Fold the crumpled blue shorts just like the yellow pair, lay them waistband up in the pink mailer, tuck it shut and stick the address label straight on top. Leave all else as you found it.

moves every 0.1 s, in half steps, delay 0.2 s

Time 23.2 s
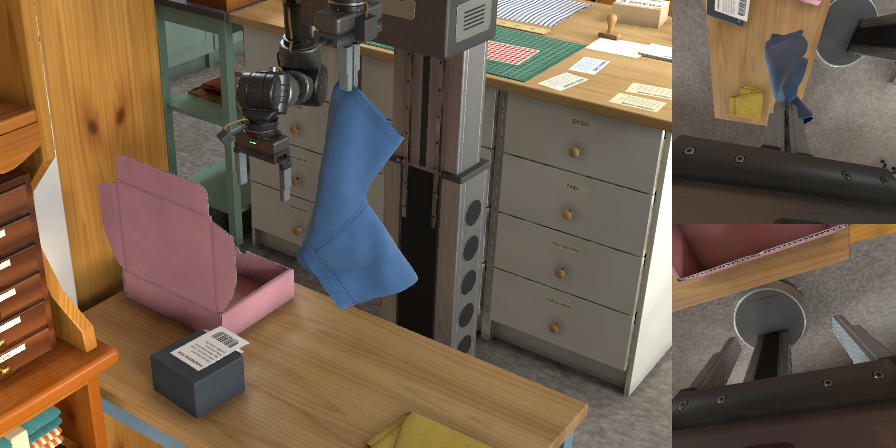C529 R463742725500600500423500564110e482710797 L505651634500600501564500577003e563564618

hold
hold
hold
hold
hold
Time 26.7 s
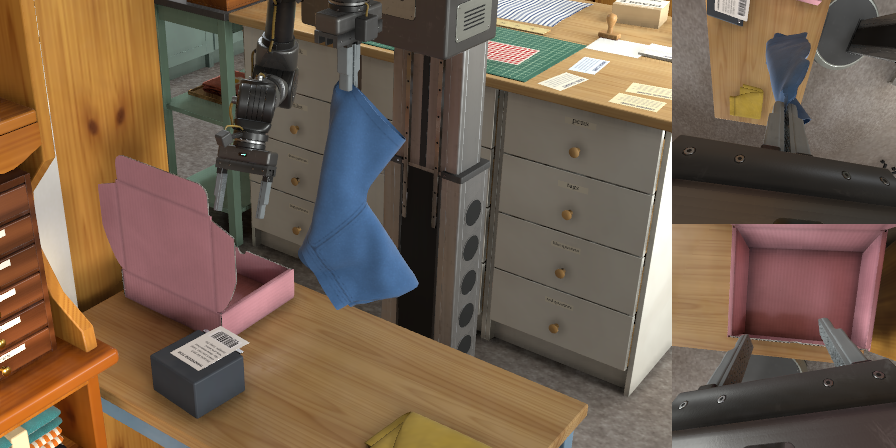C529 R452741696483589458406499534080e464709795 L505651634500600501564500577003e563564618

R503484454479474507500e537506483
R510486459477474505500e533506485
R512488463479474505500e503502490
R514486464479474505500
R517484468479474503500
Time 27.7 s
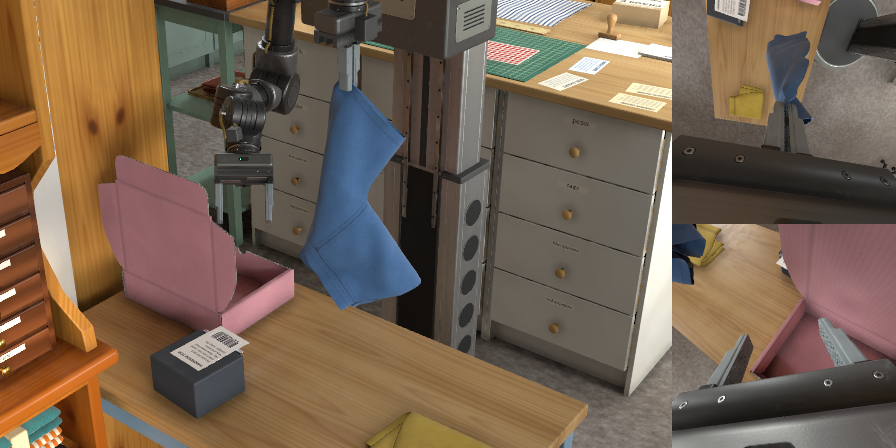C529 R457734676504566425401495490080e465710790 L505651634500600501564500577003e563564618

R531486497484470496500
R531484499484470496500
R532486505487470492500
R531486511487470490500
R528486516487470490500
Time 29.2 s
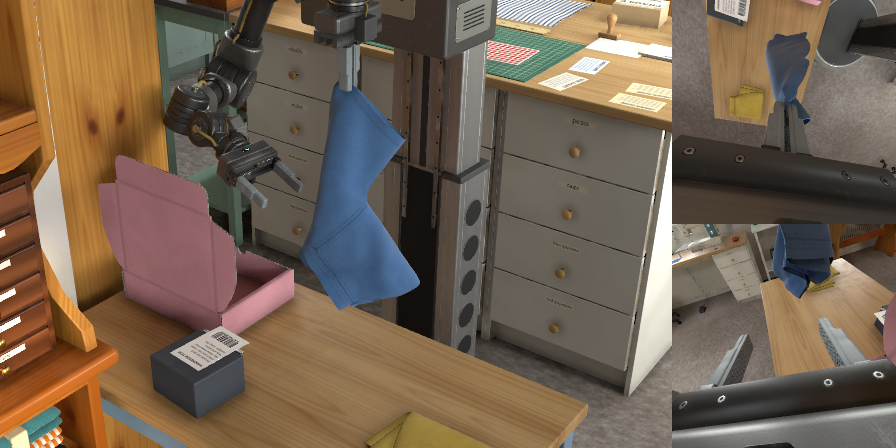C529 R475723682566534433429500429080e441704788 L505651634500600501564500577003e563564618

hold
hold
hold
hold
R504496501500506500470
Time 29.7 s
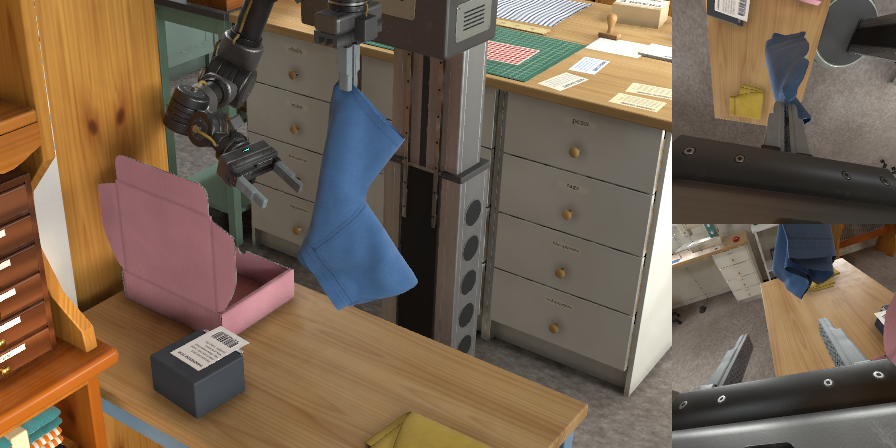C529 R475723682566534433429500429080e441704788 L505651634500600501564500577003e563564618

R510494502500514500500
R516490502500520500500
R519488505500526500500e567516538 L502498502
R519486505500530500500
R519486505500530500500
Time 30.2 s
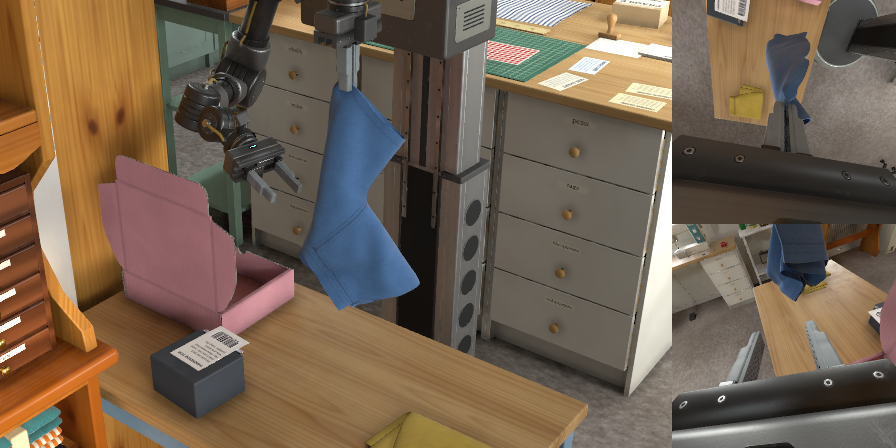C529 R478722683559534427422500437050e446706792 L505651634500600501564499577003e563564618

R518484503500530500500
R520484503500530500500
R519484505498530500500
R519486505498528500500
R519486505500530500500
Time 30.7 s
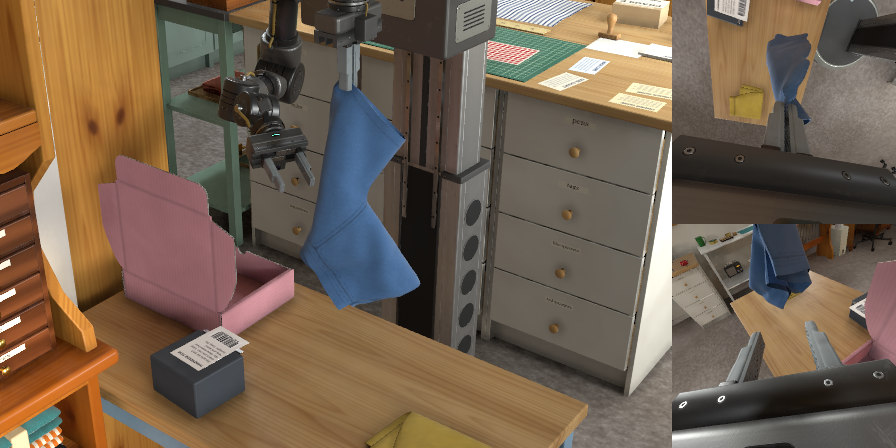C529 R483718684537534414408500461050e468708802 L505651634500600501564499577003e564564618

R517486505500530500500
R517486507500530500500
R517486507500528500500
R515488506500524500500
R509494505500518500500
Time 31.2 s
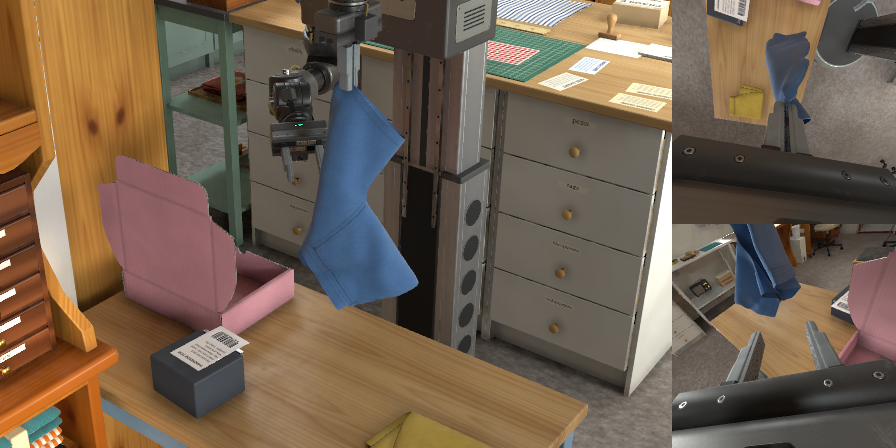C529 R487714685513534407401500486050e498705808 L505651634500600501564500577003e563564618

R504498503500510500500
hold
hold
hold
hold
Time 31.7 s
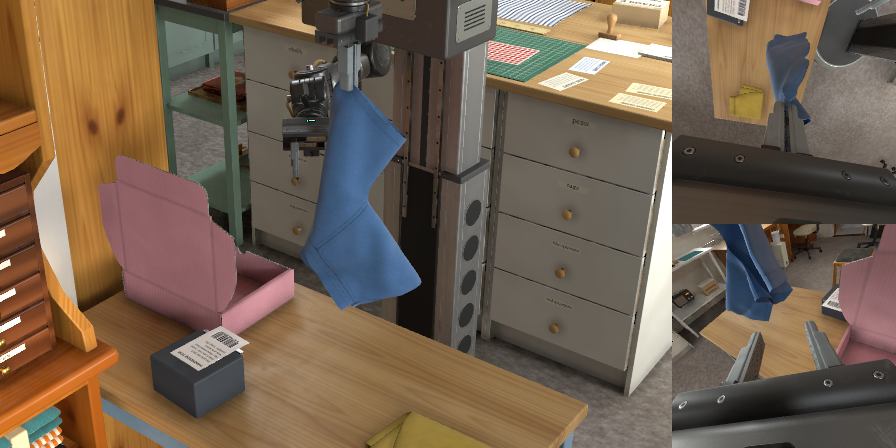C529 R489713686503534406400500497050e516698808 L506651634500600501564500577003e564564618

hold
hold
hold
hold
hold
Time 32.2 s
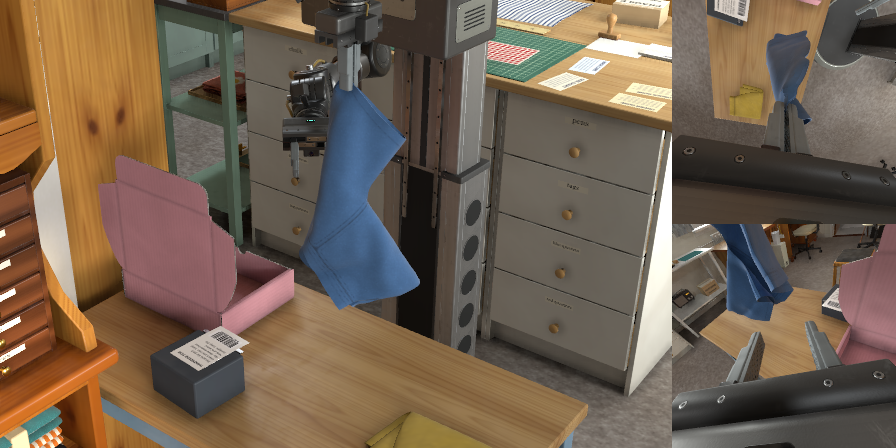C529 R489713686503534406400500497050e516698808 L506651634500600501564500577003e563564618

hold
hold
hold
hold
hold
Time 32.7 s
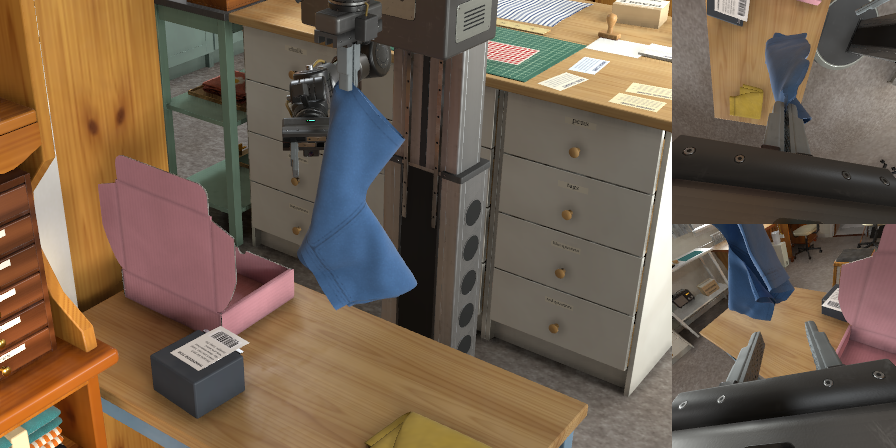C529 R489713686503534406400500497050e516698808 L505651634500600501564500577003e564564618

hold
hold
hold
hold
hold
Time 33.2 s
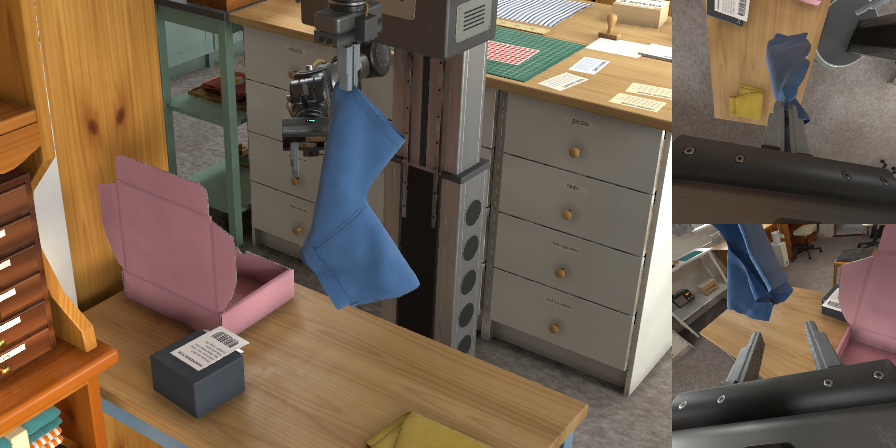C529 R489713686503534406400500497050e516698808 L505651634500600501564500577003e564564618

hold
hold
hold
hold
hold
hold
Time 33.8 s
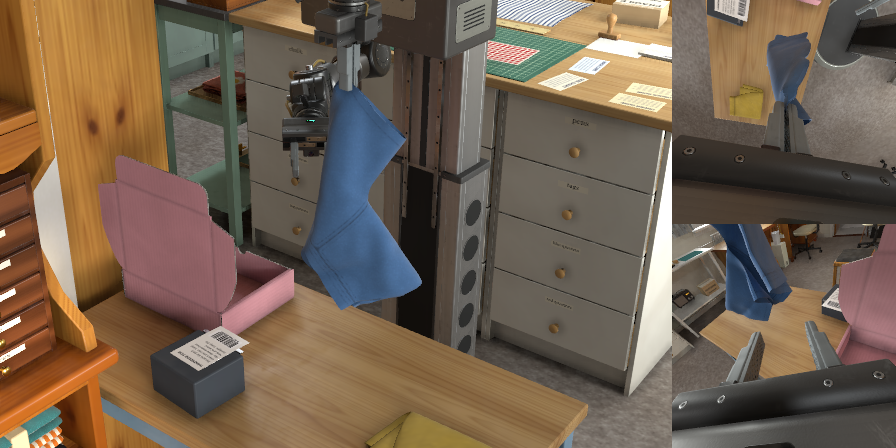C529 R489713686503534406400500497050e516698808 L505651634500600501564500577003e564564618

hold
hold
hold
hold
hold
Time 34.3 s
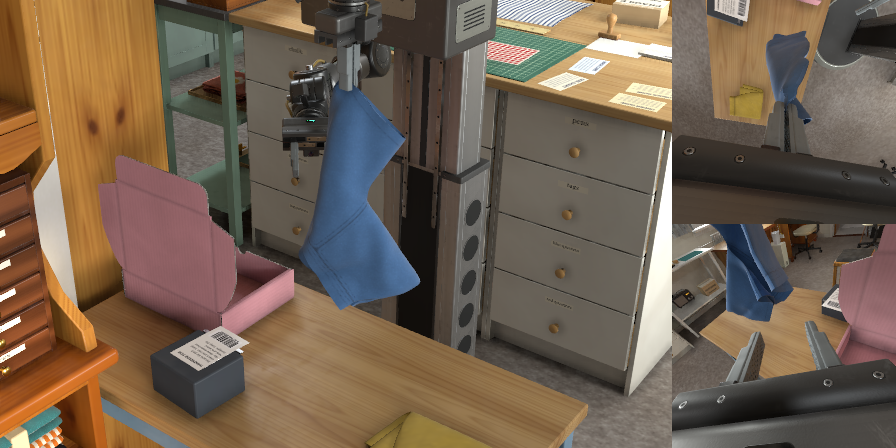C529 R489713686503534406400500497050e516698808 L505651634500600501564500577003e564564618

hold
hold
hold
Re491502505
Re459512520
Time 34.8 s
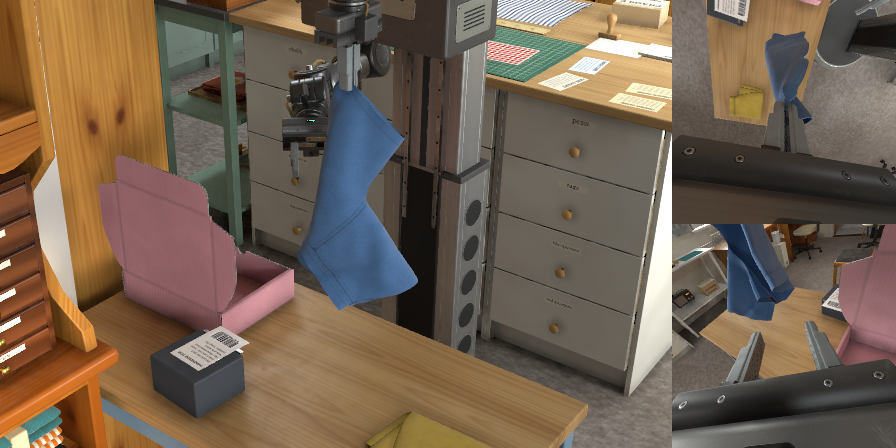C529 R489713686503534406400500497050e516698808 L505651634500600501564500577003e564564618

Re429520530
Re415522530
Re412518523
Re411516515
Re412514509
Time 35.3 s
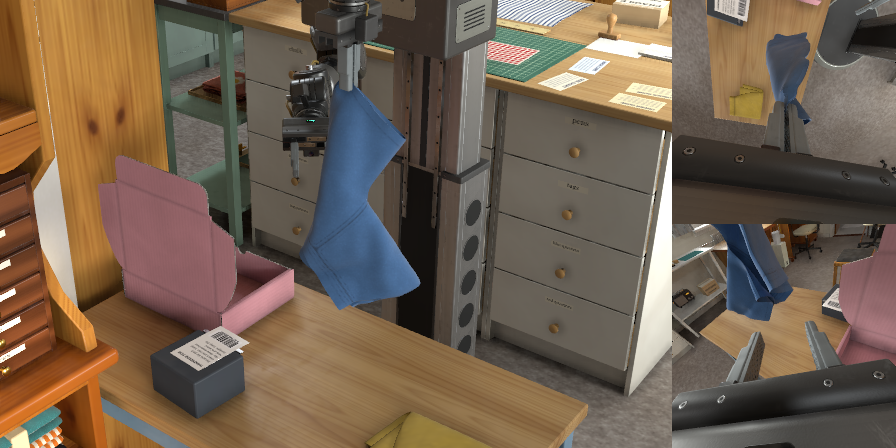C529 R489713686503534406400500497050e504701813 L505651634500600501564500577003e564564619

R502500500500500502492e415512501
R501500492497502504500e455510491
R503502480495506505500e509506483
R509502465491510507500
R513502453486512510500
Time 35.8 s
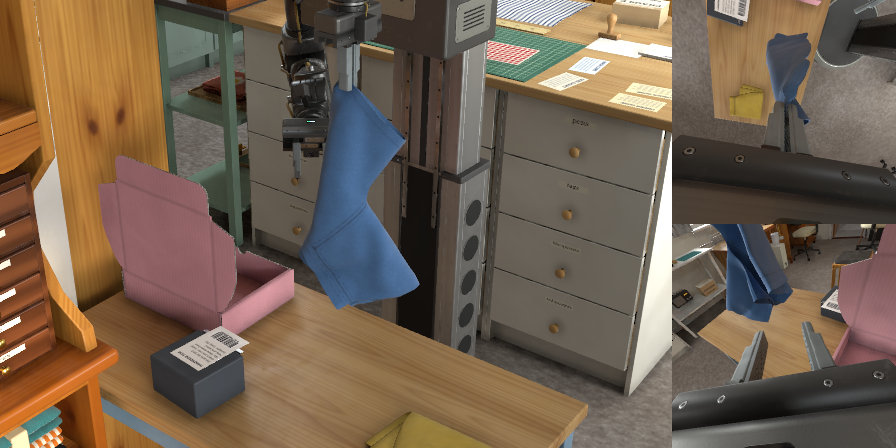C529 R489713685502533406400499498042e483705814 L505651634500600501564499577003e564564618

R514504449486514512500
R512502449486516512500
R512504447484516510500
R512506447484514510500
R514504448486514512500
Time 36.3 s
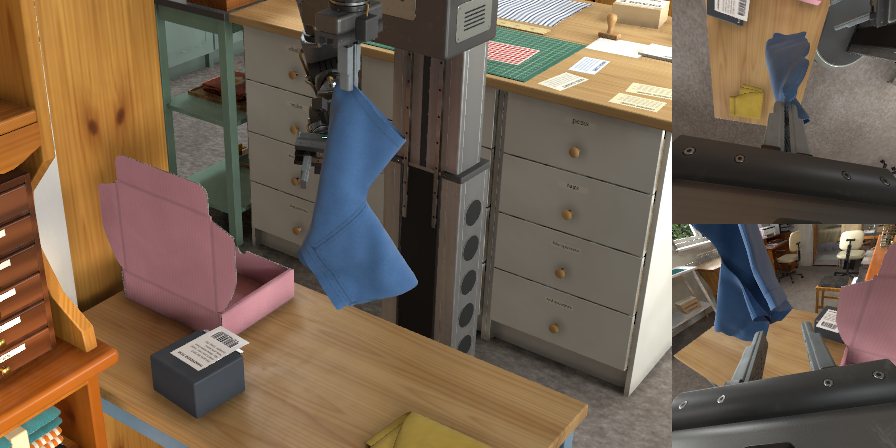C529 R492714672487521403401490511042e497706804 L506651634500600501564500577003e563564618

R514502448486514512500e527502441
R511502457488512510500e510504449
R507500467491510507500e500504460
R505500483495506503500
R501500496498502502500
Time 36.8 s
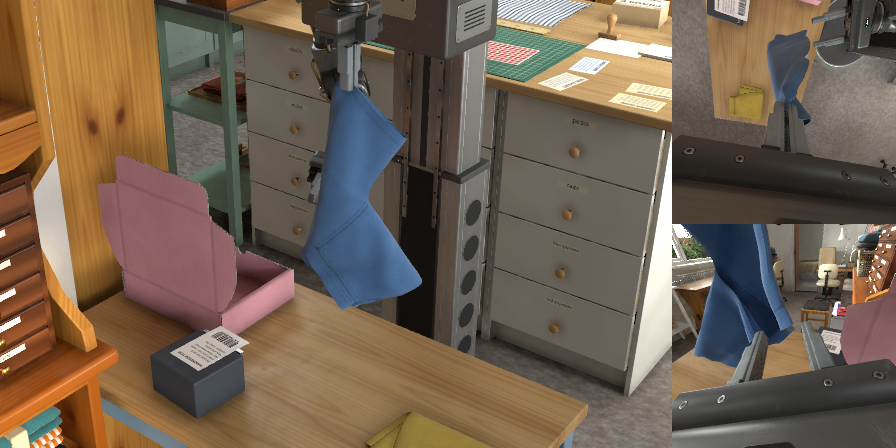C529 R496715659474507404405483524042e505706790 L506651634500600501564500577003e563564619

R500500502
hold
hold
hold
hold
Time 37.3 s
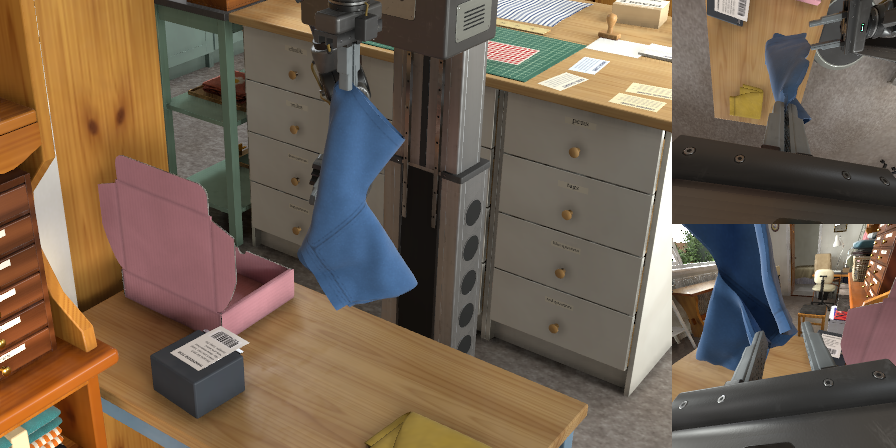C529 R496715658473505404405482526042e505707787 L505651635500600501564500577003e563564618

hold
hold
hold
hold
hold
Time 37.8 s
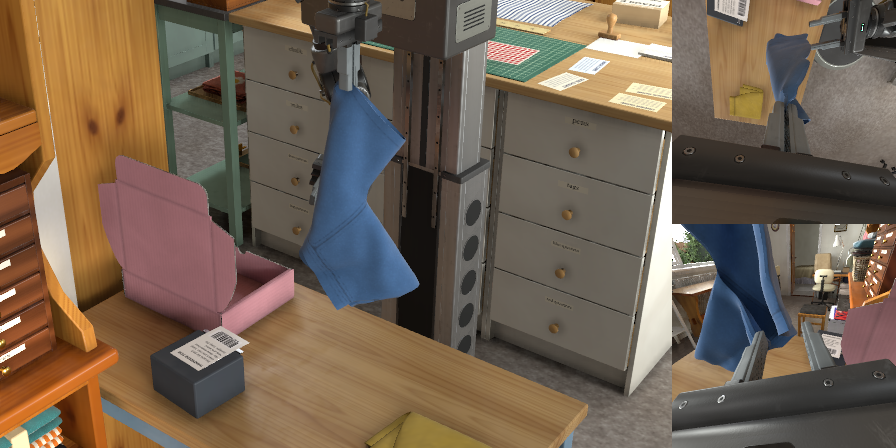C529 R496715658473505404405482526042e505707787 L505651634500600501564500577003e563564618

hold
hold
hold
hold
hold
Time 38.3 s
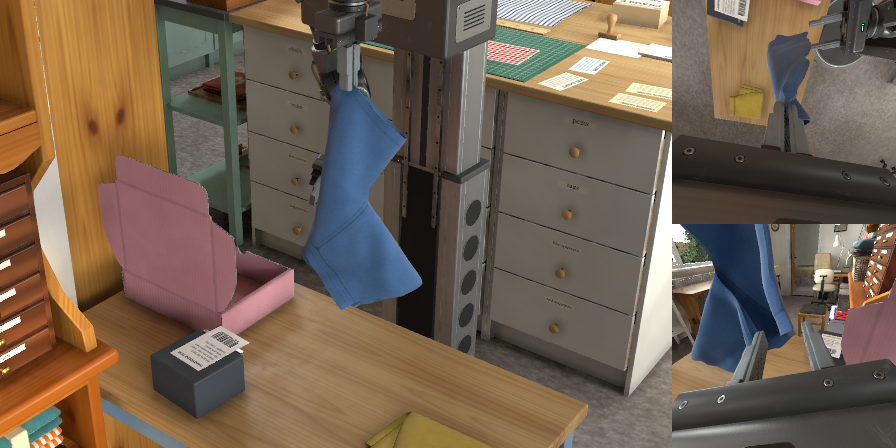C529 R496715658473505404405482526042e505707787 L505651634500600501564500577003e563564618

hold
hold
hold
hold
hold
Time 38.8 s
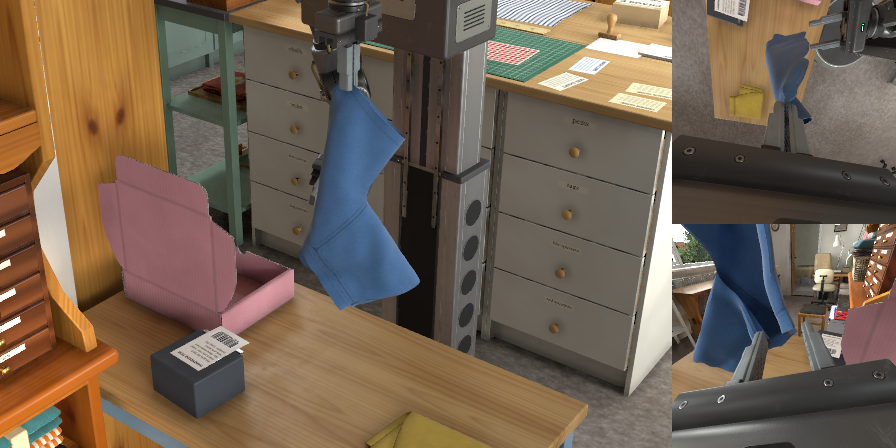C529 R496715658473505404405482526042e505707787 L505651634500600501564500577003e563564618

hold
hold
hold
hold
hold
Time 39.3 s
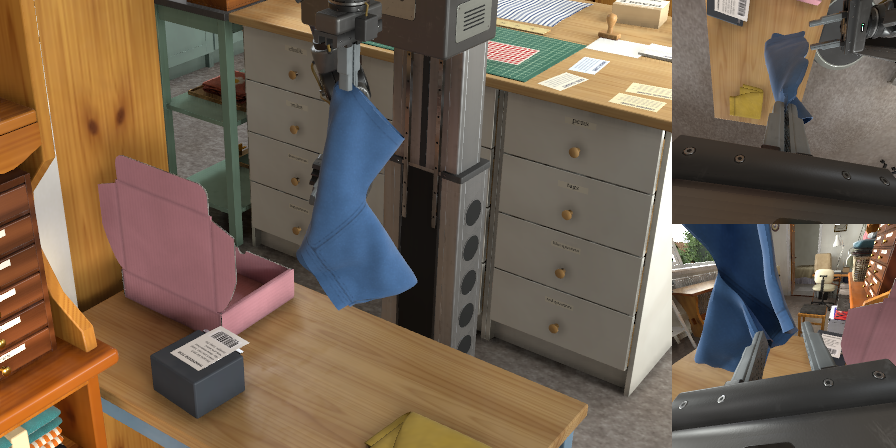C529 R496715658473505404405482526042e505707787 L505651634500600501564500577003e563564618

hold
R499498494
R496498485e484506483
R491498476e474510474
R488498472e474508470
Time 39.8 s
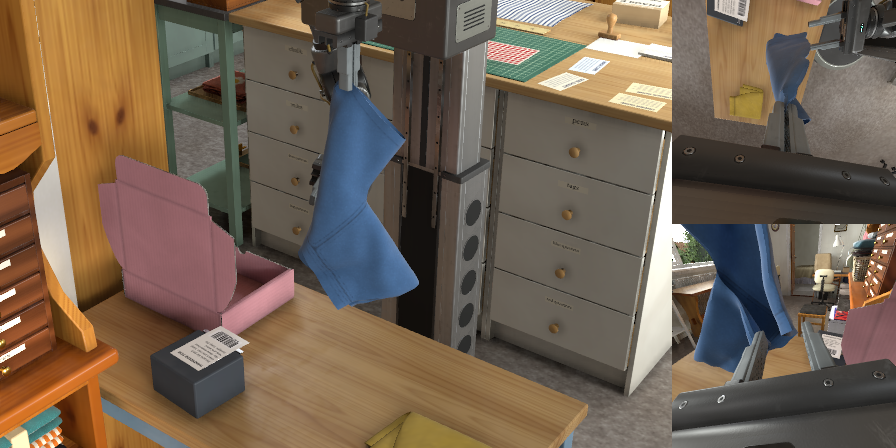C529 R496715657473505404405482526042e505707787 L505651634500600501564500577003e563564618

R490496470e475508466
R490496470e471508465
R490498470e467508465
R490498472e467504465
R493498477e478502472
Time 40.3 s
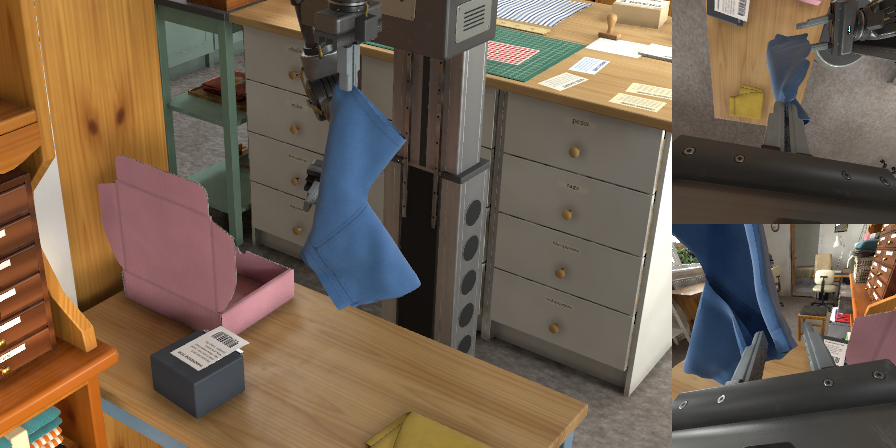C529 R493714650473505404405482526042e498709778 L505651634500600501564500577003e564564618

R494500483
R497500491
hold
hold
hold
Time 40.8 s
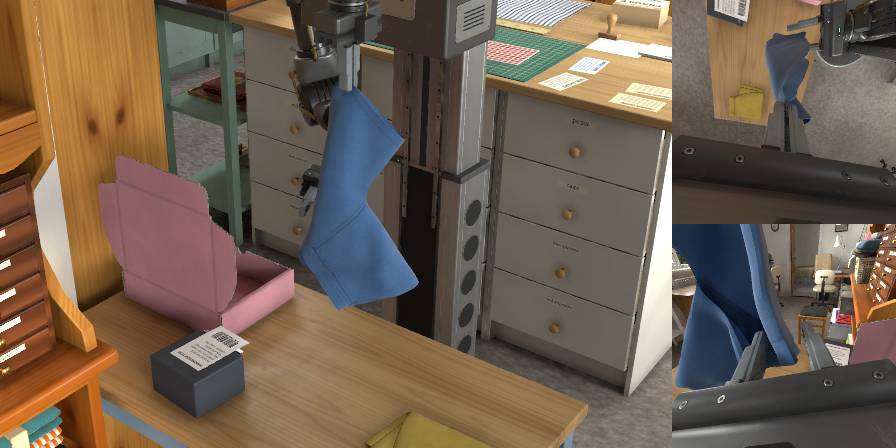C529 R492714645473505404405482526042e494710772 L505651634500600501564499577003e563564618

R500500500500500500460
R500500500500500500460
R500500500500500500460
R500500502500500500467
hold
hold
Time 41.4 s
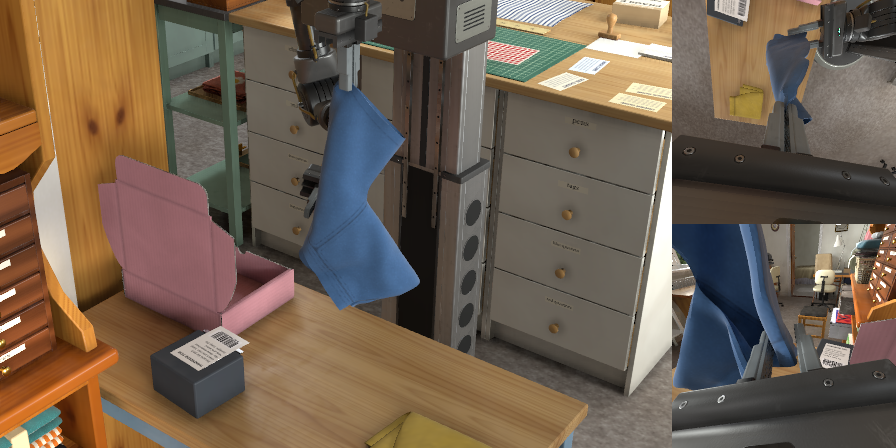C529 R492714645473505404405482526018e494710772 L505651634500600501564500577003e564564618

hold
hold
hold
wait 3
R498498500502496498500 L502500498
R496496501504492499500 L505502497502500502500
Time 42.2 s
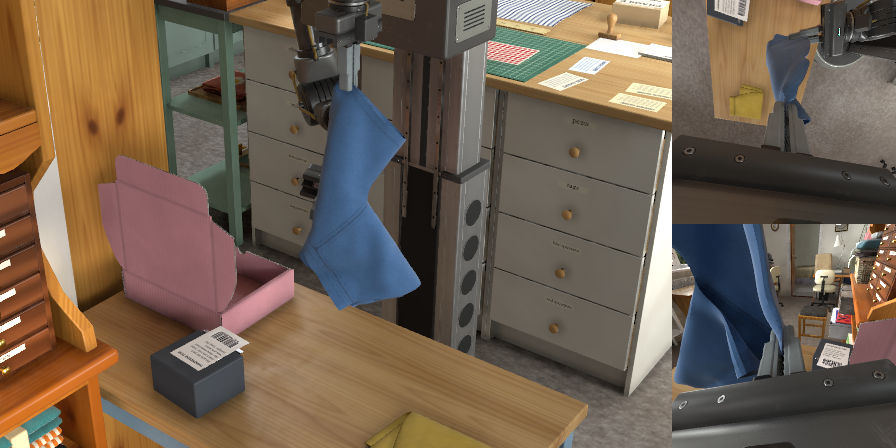C529 R492714645473505404405482526004e494710772 L505651634500600501564500577003e564564618

R495494503509486497500 L507504493503500505500
R495494505510482498500 L509506491505502505500
R495492505510480498500 L511506492505502505500
R493492507511480496500 L511504492505500505500
R493492507511480496500 L509504491503500505500
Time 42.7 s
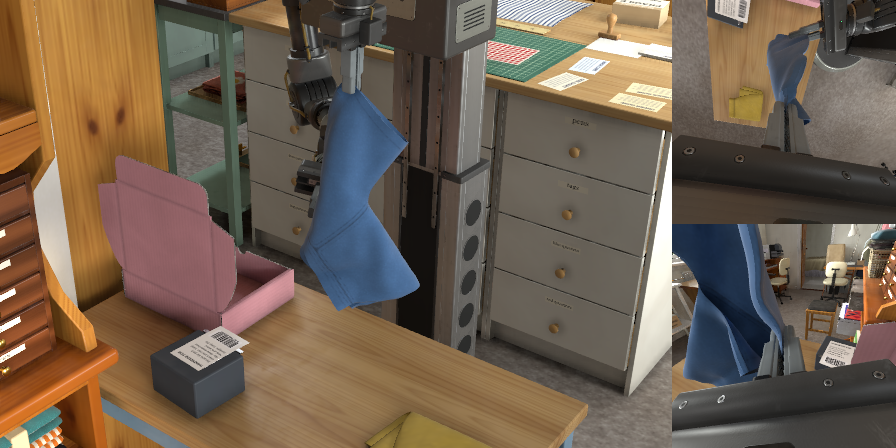C529 R491713645480510403403483518004e488711774 L507652633498600502564500577003e567566617

R493492507510478498500 L509506491503500505500
R493492507511478496500 L509506491503500505500
R493492507511480496500 L509504491505500505500
R493492507511480496500 L509504491505500507500
R493492507511480496500 L510506489505500507500
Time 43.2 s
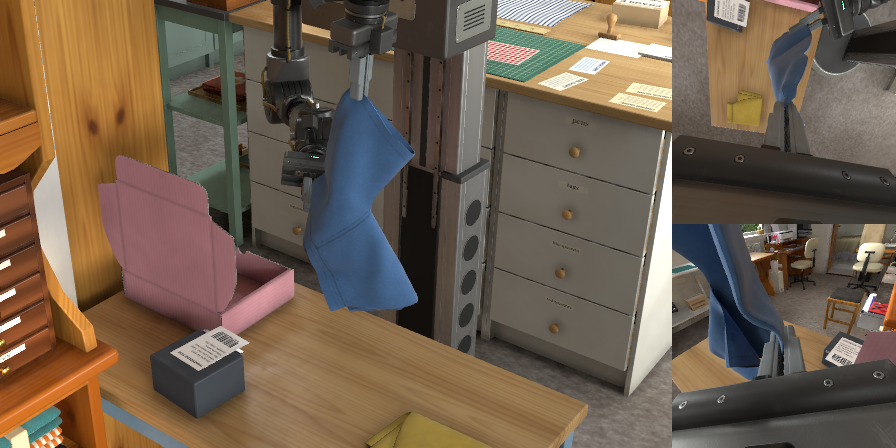C529 R489711647500521402401485497004e473711776 L510654631493599507564499577003e574569614

R493492507510480498500 L509506491503500505500
R495490507510478498500 L509506491503500505500
R495490507511478496500 L511506492505500505500
R493492509511480496500 L511506492505500505500
R493492509511480496500 L511506492505500505500
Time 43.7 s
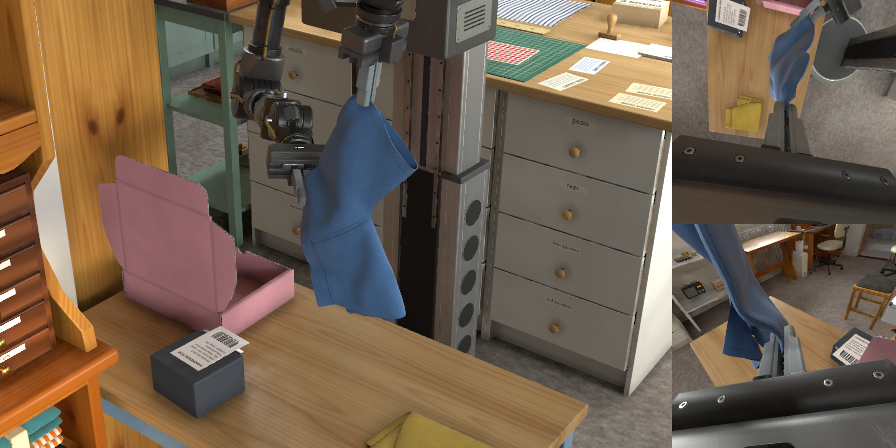C529 R488709649518530406403489478004e455709773 L512655628488599511564500577003e581573612

R493492507511478496500 L511504492503500505500
R493490507511478496500 L511504492503500507500
R493490509511480496500 L509504491505500507500
R495490509512480498500 L509506491505500505500
R495490509512482502500 L511506492505500505500
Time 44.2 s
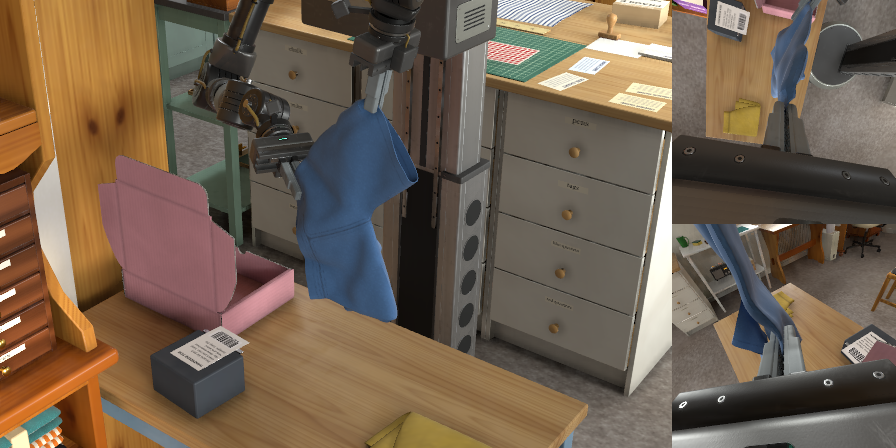C529 R485707651536538415408496460004e437702767 L515657626483597515564500577003e589578611

R495490507515484506500 L511508492505500507500
R497490504517488511500 L513508492505500507500
R498488502516490513500 L514510490505500507500
R498486502516490513500 L512512490507500507500e530516501
R498502500500500500500 L496496501498500498500e490492500
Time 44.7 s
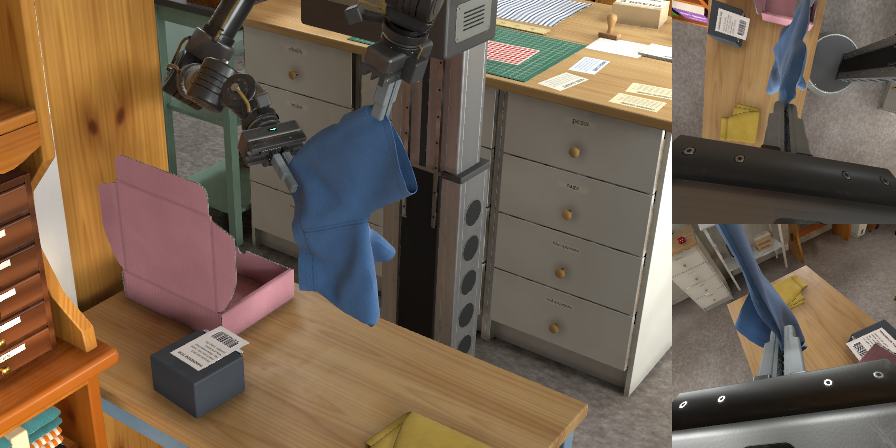C529 R484704653545549426415499447004e424692757 L518659624477595520564500577003e596583610

hold
hold
R498500502
hold
L500500498
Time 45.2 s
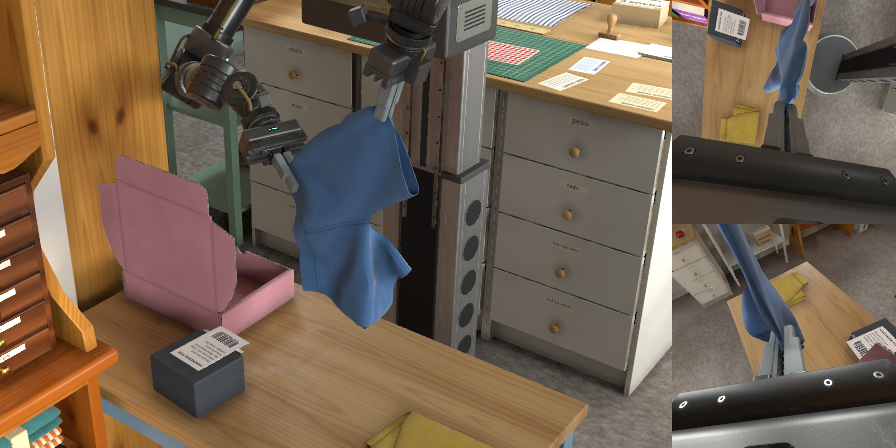C529 R484705653545550426415499447004e424692757 L518659623477595520564500577003e596583610

hold
hold
hold
hold
hold
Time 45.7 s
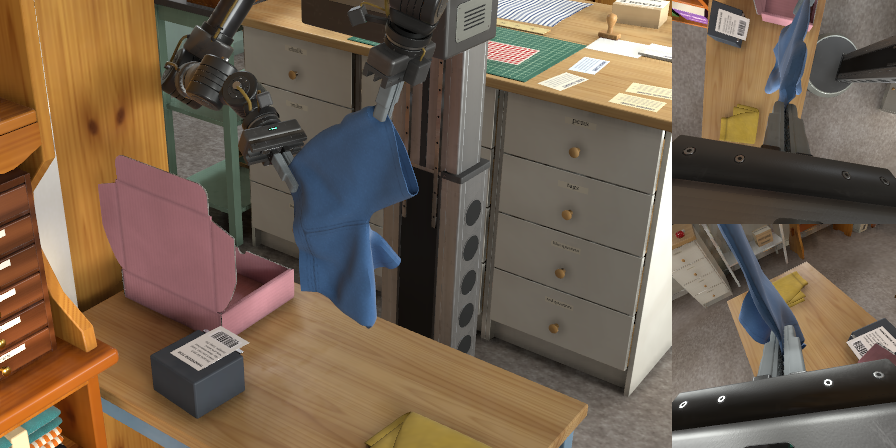C529 R484705653545550426415499447004e424692757 L518659623477595520564500577003e596583610

hold
hold
hold
hold
hold
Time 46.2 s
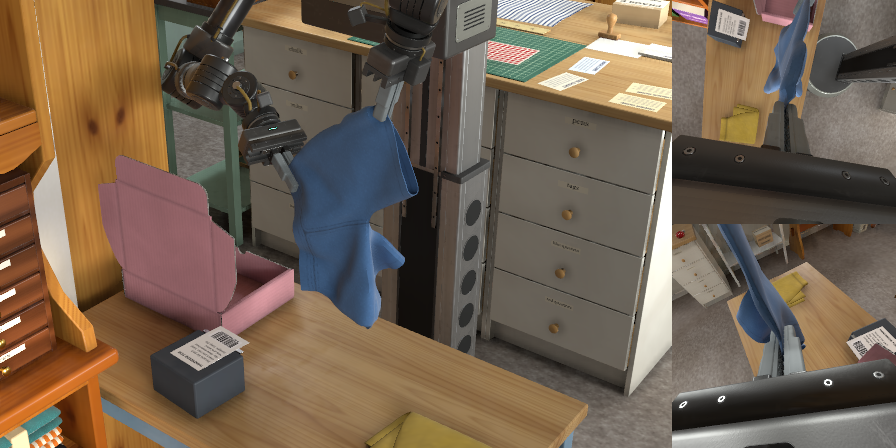C529 R484705653545550426415498447004e424692757 L518659623477595520564500577003e596583610

hold
hold
hold
B499500498
B494500490
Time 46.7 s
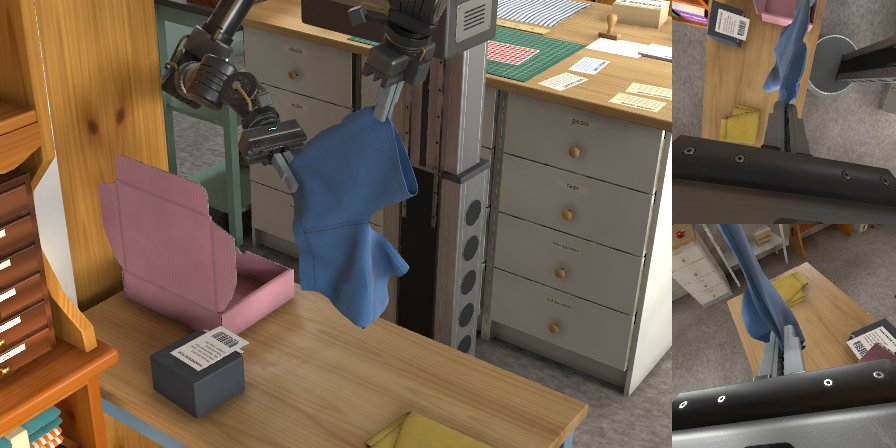C529 R484705653545550426415499447004e424692757 L518659623477595520564500577003e596583610

B488500479
B481501467
R501496508 L501496508 B474501456
L499496508 B468502447
B464502439
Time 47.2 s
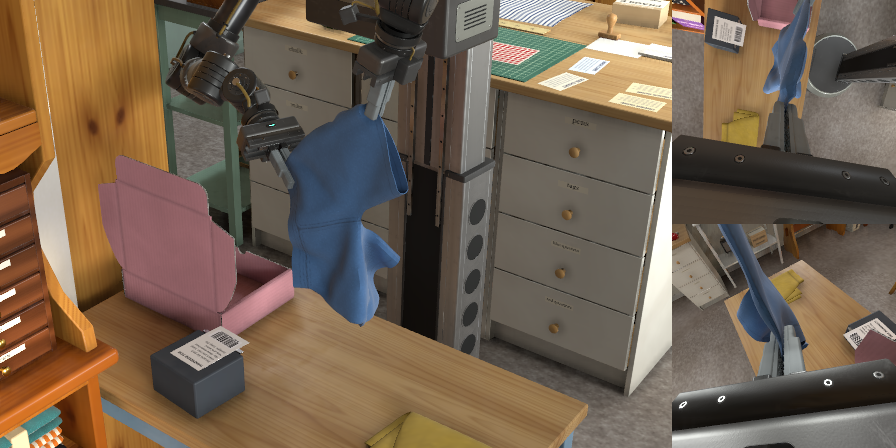C529 R482705659541550424412499452004e428692766 L514659627478595522568499573003e591583610

R500498502 B460502433
R500500500500502500500 B457503428
L502500500 B454503422
B453503422
B454503424
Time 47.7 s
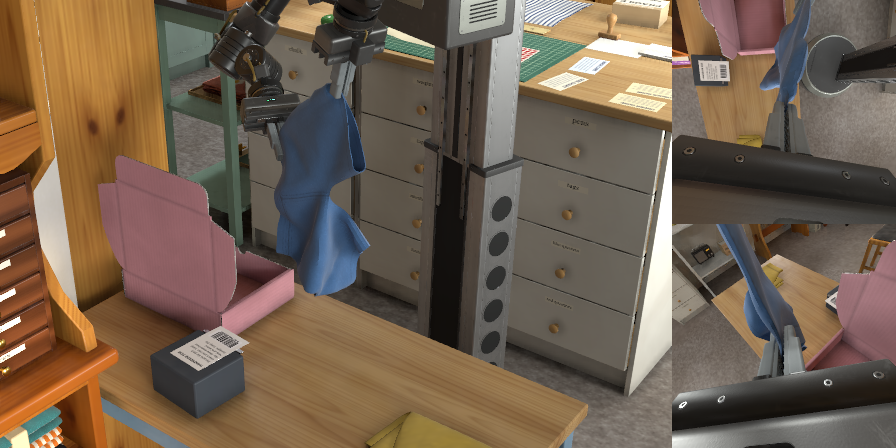C529 R476705689522550416403499474004e448692806 L500659651484595526584499555003e571583616

B455503424
R500500498 B456503427
B459503433
B464502440
B469502448
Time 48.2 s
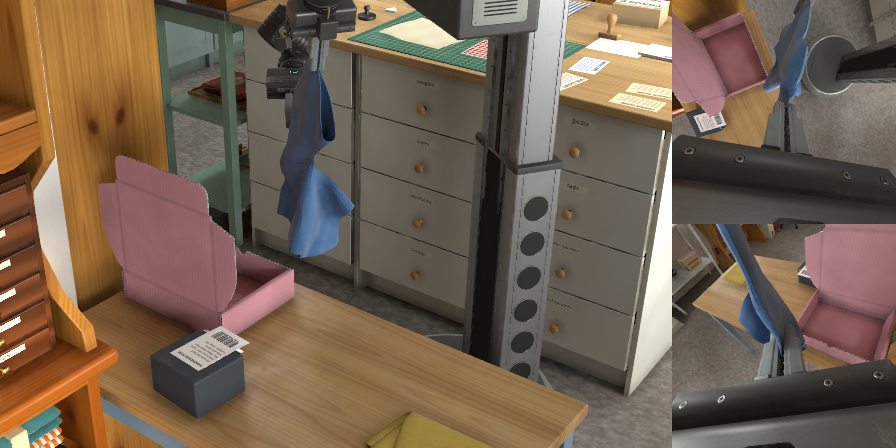C529 R479705727497550413400499503004e487692846 L491659683492595529596500529003e549583628

L499500496 B475502457
B480501468
R497502495 B487501480
B494501491
R499500496 L501500496 B499501500
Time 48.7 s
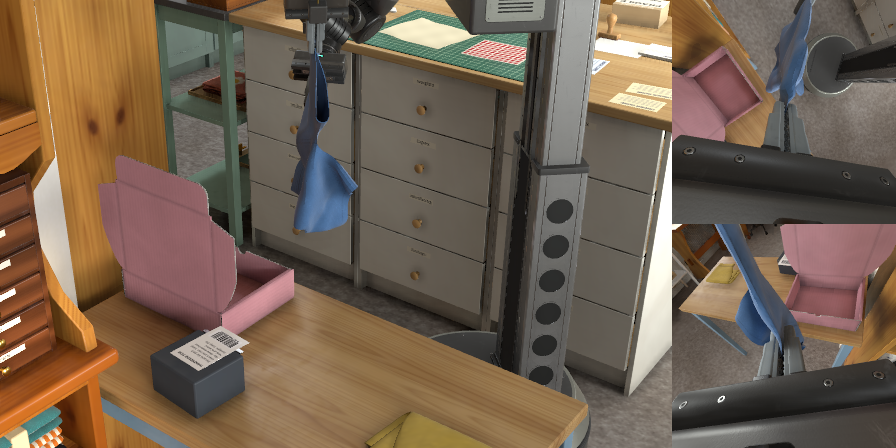C529 R487704749481550415402499522004e516692865 L491659704497595530599500510003e537583639

B500501508
B501501514
B500501521
R504498501500498500500 L504498499 B500501528
R504500499 B500501536
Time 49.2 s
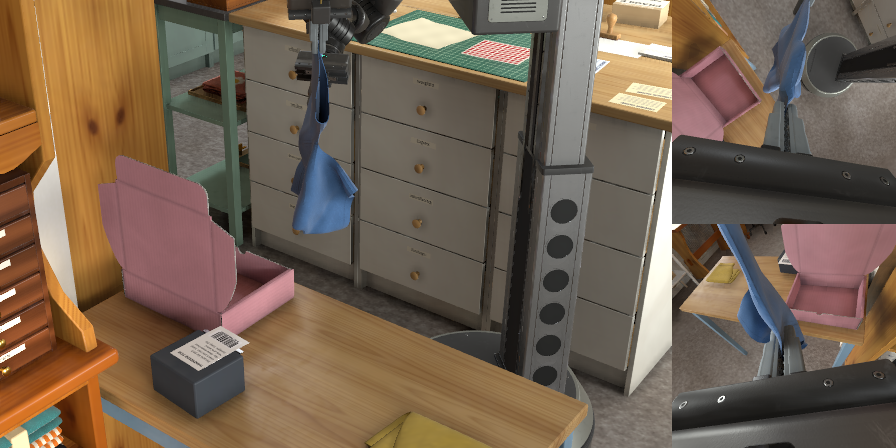C529 R488705748481550415402499521004e517692864 L493659702497595530599499511003e540583639

B500501542
B500501547
L500500498 B500501552
R500498500 B500501557
R502498500 B500501562
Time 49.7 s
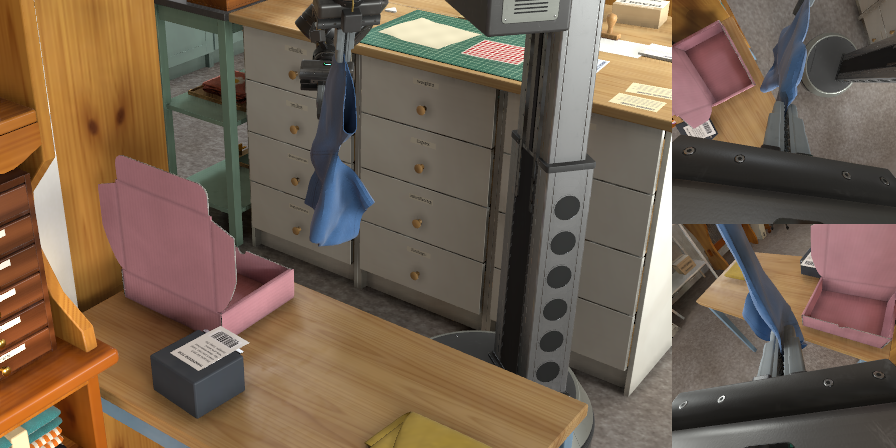C529 R495705733494550414400499506004e506692852 L505659689493595530597500525003e561583632

B500501568
L502500498500498500500 B499501573
B499501575
B500501578
B500501580
